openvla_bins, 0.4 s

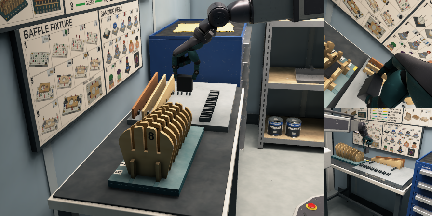R 76 -113 1191, 4 93 36, -96 -6 26, 26, tips 15 13 122, 15 76 123, 7 32 70, -8 28 64, -17 31 56. Base. Camera 518, -4 -93 -36

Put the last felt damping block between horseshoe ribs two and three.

99 144 72 129 130 128 30 128 128 128 128 128 128 128 128 128 128 128 128 128 128 128 128 128 128
